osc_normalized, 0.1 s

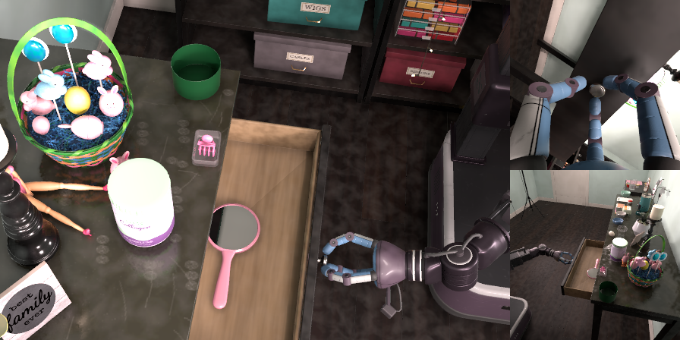R 456 -590 38, 0 -96 -27, 0 -27 96, 29, tips 0 -22 146, 19 10 145, -21 12 146. Camera 1040 -712 1286, -53 -4 -85, -14 99 4

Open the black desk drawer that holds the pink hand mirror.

[0.000, 0.048, 0.003, 0.000, 0.000, 0.000, 0.06, 0.000, -0.035, 0.004, 0.026, 0.017, 0.004, -0.027, 0.015, 0.003]
